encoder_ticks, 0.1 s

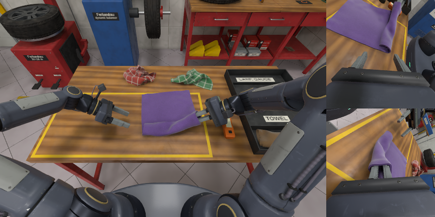R joints -4 27 -24 111 49 65 168, 415 -134 72, 3 81 -59, 59 46 66, 13. L joints 56 37 51 107 6 55 -79, 416 161 67, -2 -80 -60, -91 -23 34, 78. Torso joints 430. Base. Head 0 52. Camera 47 1 616, 61 0 -79, 0 -100 0
2000,2354,1778,3315,2606,2787,3962,13,2687,2467,2633,3268,2113,2673,1150,78,430,0,0,2048,2049,2641

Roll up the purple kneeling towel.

2000,2354,1778,3315,2606,2787,3962,13,2682,2473,2659,3310,2094,2616,1092,78,430,0,0,2048,2050,2641
